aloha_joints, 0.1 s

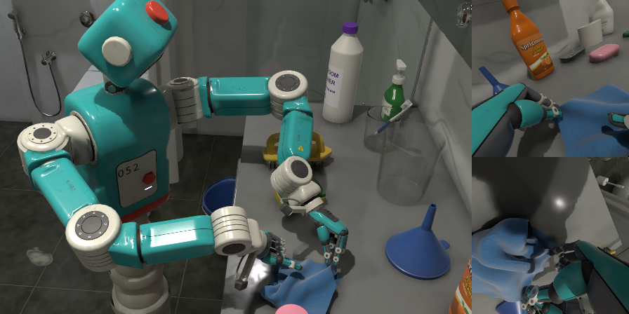R joints 84 10 -78 70 -85 56 40, 428 101 28, 65 62 -44, -72 31 -63, 34, tips 10 1 82, 10 61 82, 4 29 49, -7 27 43, -15 26 39. L joints 108 51 -117 103 31 -46 124, 474 153 39, 42 -39 -82, -85 -48 -21, 0, tips 10 -28 83, 10 -37 84, 4 -30 42, -7 -28 37, -14 -28 34. Torso joints 321. Camera 789 -336 654, -62 53 -58, 65 76 1
[1.890, 0.892, -2.041, 1.806, 0.541, -0.800, 2.158, 0.00, 0.010, -0.028, 0.083, 0.010, -0.037, 0.084, 0.004, -0.030, 0.042, -0.007, -0.028, 0.037, -0.014, -0.028, 0.034, 1.463, 0.172, -1.358, 1.221, -1.477, 0.979, 0.696, 0.53, 0.010, 0.001, 0.082, 0.010, 0.061, 0.082, 0.004, 0.029, 0.049, -0.007, 0.027, 0.043, -0.015, 0.026, 0.039, 0.321]

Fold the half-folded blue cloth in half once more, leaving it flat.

[1.883, 0.881, -2.040, 1.772, 0.550, -0.779, 2.146, 0.00, 0.012, -0.049, 0.074, 0.014, -0.017, 0.075, 0.004, -0.030, 0.042, -0.007, -0.028, 0.037, -0.014, -0.027, 0.034, 1.462, 0.171, -1.360, 1.221, -1.480, 0.978, 0.696, 0.59, 0.010, 0.001, 0.082, 0.012, 0.069, 0.081, 0.004, 0.029, 0.049, -0.007, 0.027, 0.043, -0.014, 0.026, 0.038, 0.321]
